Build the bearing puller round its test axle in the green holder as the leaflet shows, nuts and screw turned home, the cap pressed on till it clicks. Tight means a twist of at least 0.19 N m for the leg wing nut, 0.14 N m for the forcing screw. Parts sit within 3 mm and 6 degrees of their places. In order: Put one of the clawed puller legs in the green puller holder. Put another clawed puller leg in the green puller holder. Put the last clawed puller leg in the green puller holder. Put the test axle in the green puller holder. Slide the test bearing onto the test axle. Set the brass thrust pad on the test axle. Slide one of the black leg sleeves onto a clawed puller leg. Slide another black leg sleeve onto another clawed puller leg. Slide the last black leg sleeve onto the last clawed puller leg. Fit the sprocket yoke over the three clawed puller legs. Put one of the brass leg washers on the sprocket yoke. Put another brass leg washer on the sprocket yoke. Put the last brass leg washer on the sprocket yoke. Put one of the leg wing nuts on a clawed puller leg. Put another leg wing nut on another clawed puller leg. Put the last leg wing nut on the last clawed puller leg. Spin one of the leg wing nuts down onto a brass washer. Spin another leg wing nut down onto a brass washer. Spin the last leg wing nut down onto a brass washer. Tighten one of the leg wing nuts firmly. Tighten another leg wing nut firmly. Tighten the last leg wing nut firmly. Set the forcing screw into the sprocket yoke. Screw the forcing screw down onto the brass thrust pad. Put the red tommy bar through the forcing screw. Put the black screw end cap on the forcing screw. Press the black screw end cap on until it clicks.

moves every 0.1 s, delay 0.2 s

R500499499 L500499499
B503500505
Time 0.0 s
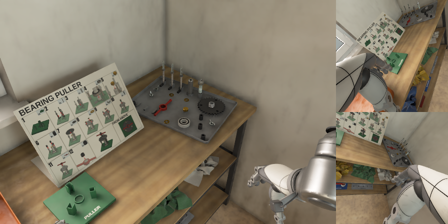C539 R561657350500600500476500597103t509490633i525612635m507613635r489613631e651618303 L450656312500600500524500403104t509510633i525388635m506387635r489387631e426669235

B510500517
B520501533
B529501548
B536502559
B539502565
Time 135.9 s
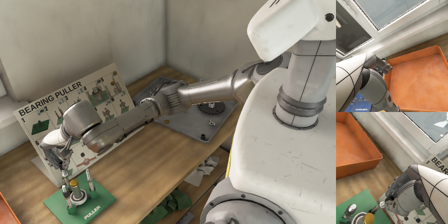C539 R419674394500600500406500533008t516537634i525560635m506563636r489547560e508646443 L389628305500600500595500468104t509510633i525388635m506387635r489387631e446625229

R501505500t496513496
R501504500t496513496
R502504500t496513495
R502505501t496513495
R502505501t496513496
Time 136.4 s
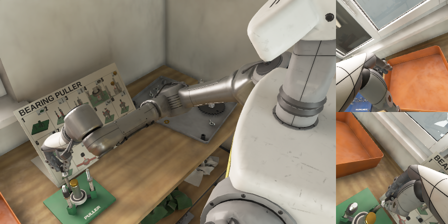C539 R419677394500600500406500533008t516537634i525560635m506563636r489547560e509648443 L389628305500600500595500468104t509510633i525388635m506387635r489387631e446625229

R501504500t496513496
R501504500t496513496
R501504501t496513496
R502504501t495513496
R502504500t495513496
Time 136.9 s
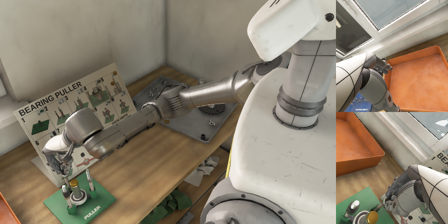C539 R419680394500600500406500533008t516537634i525560635m506563636r489547560e510649443 L389628305500600500595500468104t509510633i525388635m506387635r489387631e446625229

R501503500t495513496
Rt495513496
Rt495513495
Rt495514495
Rt495512496m500492497
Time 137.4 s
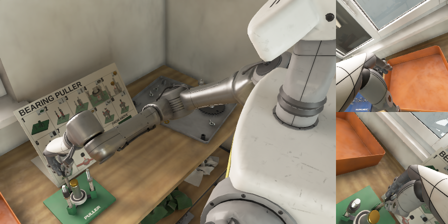C539 R419682394500600500406500533008t516537634i525560635m506563635r489547560e510650442 L389628305500600500595500468104t509510633i525388635m506387635r489387631e446625229

Rt498505499i499498500m500497499
R502499501t500500501i500501500m500501500
Rt500499500
R501499500
R501491500t500499500i500501500m500501500
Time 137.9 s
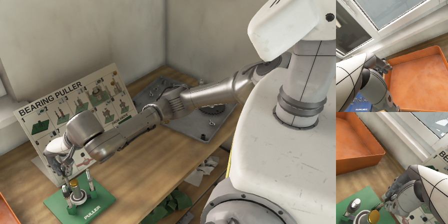C539 R419682394500600500406500533011t516535635i525561635m506564636r489547560e510650442 L389628305500600500595500468104t509510633i525388635m506387635r489387631e446625229

R502479501t500498500i500502500m500502500
R508470506500498500500t499495500i500508500m500507500r500499502
R516467512500496500500t499492499i500512500m500510499r500498505e504485519
R527479522500495500500t499495500i500509500m500507500r500499506e518490528
R537494531500493500500i500505500m501503500r500499506e535497533
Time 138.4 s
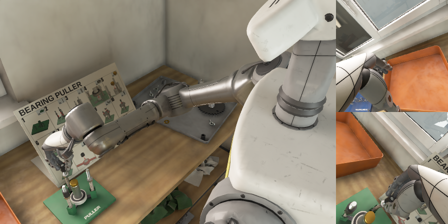C539 R421672396500600500405500531020t515531634i526567635m506569636r489546561e510645447 L389628305500600500595500468104t509510633i525388635m506387635r489387631e446625229

R542505534499492499500i500501500r500499505e546501534
R542509535499492499500r500498504e550500533
R542511534500492499500r500499503e553498531
R542511533500493499500e555494529
R543511532500493500500r500500501
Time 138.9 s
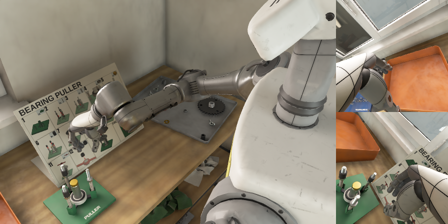C539 R441672413499600500402499518030t515527634i526574635m507574636r489544570e535645465 L389628305500600500595500468104t509510633i525388635m506387635r489387631e446625229

R545511531500492500500
R546511529500492499500
R546511528500493499500
R547511526499493499500
R548511525499492499500
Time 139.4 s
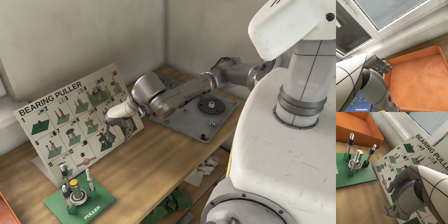C539 R464678429499600501400499503030t515527634i526574635m507574636r489544571e568637477 L389628305500600500595500468104t509510633i525388635m506387635r489387631e446625229

R547511524500492500500
R547510523500493500500
R548511522500493500500
R549511520500493499500
R550511520500493499500
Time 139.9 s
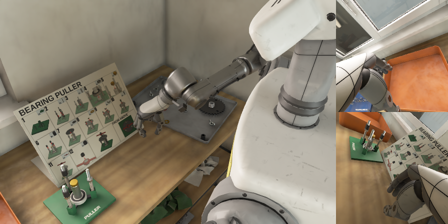C539 R490684443499600500401499489030t515527634i526574635m507574636r489544571e599617480 L389628305500600500595500468104t509510633i525388635m506387635r489387631e446625230

R549511520500492500500
R549510519499492500500
R549510518499493499500
R547510517500493499500
R545510515500493500500
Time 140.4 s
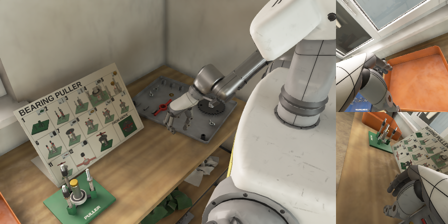C539 R517690454500600500403499474030t515527634i526574635m507574636r489544571e613589476 L389628305500600500595500468104t509510633i525388635m506387635r489387631e446625230

R537508511500495500500
R529505508500496499500
R517502504
R507500501
hold
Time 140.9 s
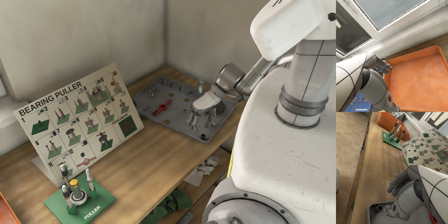C539 R536694461500600500407500464030t515527634i526574635m507574636r489544571e617579473 L389628305500600500595500468104t509510633i525388635m506387635r489387631e446625230

hold
hold
hold
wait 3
R502506499t501503500i500498500m500497500
R502515499i500499500m500499499
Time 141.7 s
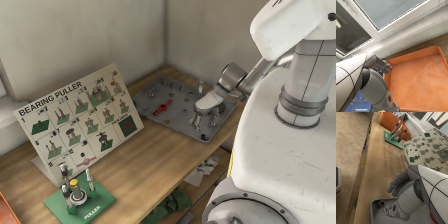C539 R537695461500600500407500464030t515527634i526574635m507574636r489544571e617579473 L389628305500600499595500468104t509510633i525388635m506387635r489387631e446625230

R500519499500500501500t501507499i500497500m500497499r500500499
R500519499t500501500m500498500r500499500
R501515499t500503499i500499500m500498500r500500499
R501510499t500507498i499497499m500496499r500500498
R501505498t500499500i500499500m500500501r500500501
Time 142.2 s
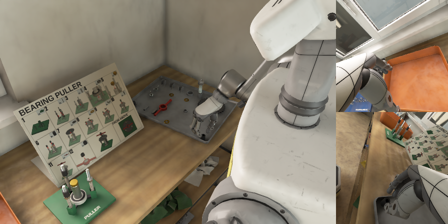C539 R537703461500600500406500465022t516532634i526571635m507570635r489543571e618589474 L389628306500600499595500468104t509510633i525388635m506387635r489387631e446625230

Rm500501501r500500501
hold
hold
Rt500502500i500497500m500496499
Rt501504500i500496500m500494499
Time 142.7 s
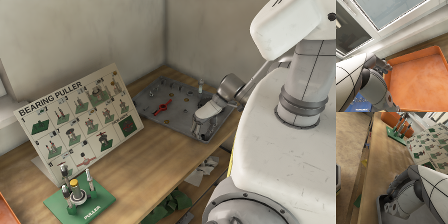C539 R537706461500600500407500464022t515532634i526570635m507570636r489543571e618591474 L389628305500600499595500468104t509510633i525388635m506387635r489387631e446625230

Ri500496500m500495500
Rt501503500i500495500m500496500
Rt500503500i499500500m500496500
Rt500501500i500501500m500498500
Rt500504499i499497499m500498499
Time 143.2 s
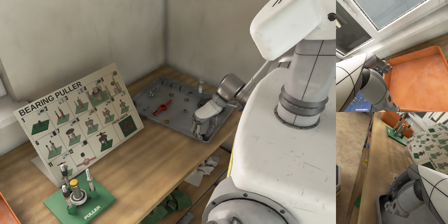C539 R537706461500600500407500464013t516536634i526566636m507564635r489543571e618591474 L389628305500600499595500468104t509510633i525388635m506387635r489387631e446625230

Rt501508497i500494498m499496498r500500497
Rt500507498
Rt500507498i499494498r500500497
Rt500506499m500495498r500500497
R502495499t500507498r500500497
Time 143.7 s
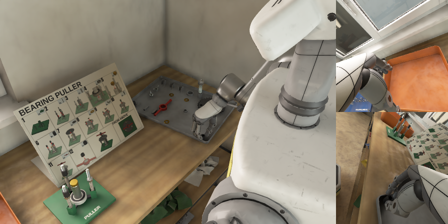C539 R537706461500600500407500464010t516538633i526565635m506564635r489543568e618591474 L389628305500600499595500468104t509510633i525388635m506387635r489387631e446625230

R501489500t500508497i499493498m500494497r500500497
R497480498t500508498i499496499m500495498r500501497
R491471494t500507498m500496498r500501497
R480470490t500507498r500501497
R467475484t500508497
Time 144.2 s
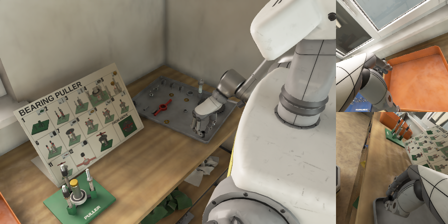C539 R535698460500600500406500465010t516537634i525564635m507563635r489544563e617583474 L389628306500600499595500468104t509510633i525388635m506387635r489387631e446625230

R458480481500501500500t500508497r500501498e483512509
R454484479t500508497e486527510
R454486476t500509498i499496499m500495498r500502499
R452485476t500511497i499495499
R453486475t500511496i499494498m500494497
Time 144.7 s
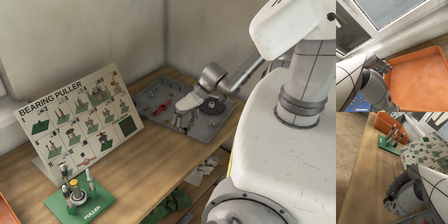C539 R512688450500600500406500465010t516537633i525564635m507563635r489546560e608591479 L389628305500600499595500468104t509510633i525388635m506387635r489387631e446625230

R454486473500501501500t500511496
R455486471t500511496
R456486469t500511497e457548502
R458486468t499510497i500496499m499495498e452546498
R459486467t499507498i500497499m499497499e447538496
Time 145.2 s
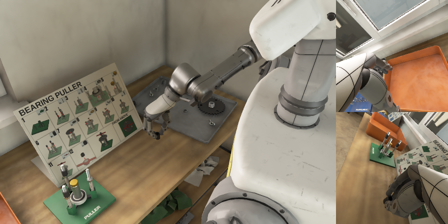C539 R487681435500600499406500466009t516537633i525564635m507563635r489547560e589617482 L389628305500600499595500468104t509510633i525388635m506387635r489387631e446625230

R460486465500501501500t499508498e444531494
R461486464t499508498
R462486464t499507498
R462486463t499508498m500496498
R463487462t499508498
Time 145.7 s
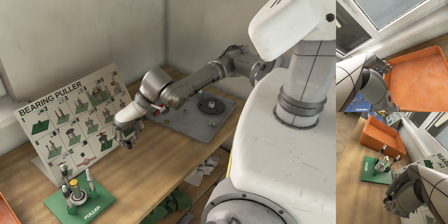C539 R464674416500600499406500467010t516537633i526564635m506563635r489547560e558633478 L389628305500600499595500468104t509510633i525388635m506387635r489387631e446625230

R464487463500501500500t499509497i499496499m500495498
R467487466t499511497i499495499
R472489470t499511496i499495498m500494497
R479491476t499512496i499494498m500493497
R486493483t499512496
